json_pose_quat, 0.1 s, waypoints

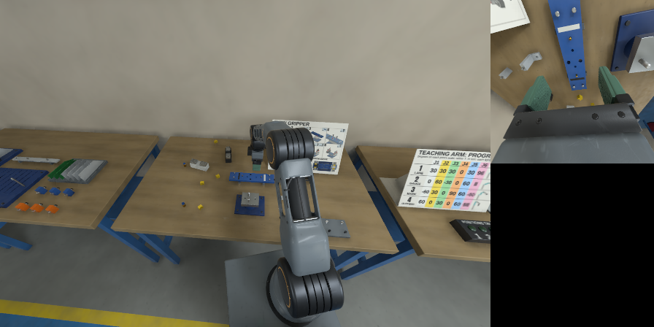R 601 -11 151, 0 0 -100, -97 23 0, 81. Base. Head -10 46. Camera 18 153 763, 68 -12 -72, -17 -98 0
{"arm": {"position": [0.601, -0.011, 0.151], "rotation": [0.001, -0.619, 0.786, -0.002], "gripper": 0.081}, "base": [0.000, 0.000, 0.000], "head": [-0.175, 0.803]}

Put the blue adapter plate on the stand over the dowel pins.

{"arm": {"position": [0.601, -0.012, 0.150], "rotation": [-0.001, -0.620, 0.784, 0.001]}, "base": [0.000, 0.000, -0.001], "head": [-0.172, 0.804]}
